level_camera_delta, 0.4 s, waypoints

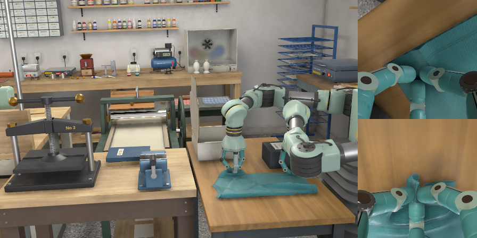R 194 610 1407, 0 100 0, 90 0 -44, 2, tips 0 -11 143, 8 3 142, -7 3 142. L 415 608 1367, 0 100 0, 7 0 -100, 7, tips 0 12 144, 10 -5 144, -10 -5 144. Base. Camera 622, -1 27 96, 100 3 0

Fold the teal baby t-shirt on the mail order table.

R501503500500500499513t500520487i476488481m523487481 L500494504499500500534t500517503i514491502m485491503
